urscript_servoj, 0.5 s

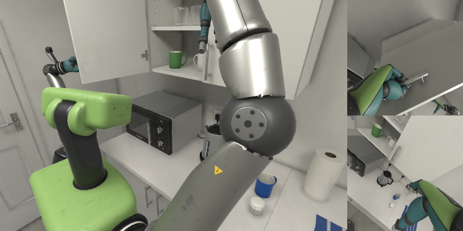R joints 154 18 -80 53 108 -115 34, 375 -108 714, 0 0 -100, 98 21 0, 96, tips 15 -12 123, 21 106 124, 4 106 125, -13 107 122, -28 104 102. L joints 66 67 36 68 114 -101 79, 296 580 632, 10 -95 31, -99 -10 0, 0, tips 15 -49 121, 23 -52 126, 5 -44 123, -12 -46 121, -27 -53 108. Camera -45 -402 758, 62 65 -43, 72 -69 -1
servoj([2.6963, 0.3152, -1.4046, 0.9279, 1.8892, -2.0103, 0.5925]) # right
rq_move(0) # right
set_thumb([0.015, -0.012, 0.123]) # right
set_index([0.021, 0.106, 0.124]) # right
set_middle([0.004, 0.106, 0.125]) # right
set_ring([-0.013, 0.107, 0.122]) # right
set_little([-0.028, 0.104, 0.102]) # right
servoj([1.1450, 1.1705, 0.6266, 1.1954, 1.9846, -1.7604, 1.3740]) # left
rq_move(255) # left
set_thumb([0.015, -0.049, 0.121]) # left
set_index([0.023, -0.052, 0.126]) # left
set_middle([0.005, -0.044, 0.123]) # left
set_ring([-0.012, -0.046, 0.121]) # left
set_little([-0.027, -0.053, 0.108]) # left

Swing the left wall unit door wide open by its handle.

servoj([2.6955, 0.3150, -1.4049, 0.9269, 1.8887, -2.0099, 0.5914]) # right
servoj([1.1967, 1.1925, 0.5584, 1.1112, 2.0115, -1.7791, 1.3284]) # left
set_thumb([0.021, -0.069, 0.111]) # left
set_index([0.019, -0.030, 0.114]) # left
set_middle([0.005, -0.041, 0.121]) # left
set_ring([-0.012, -0.047, 0.122]) # left
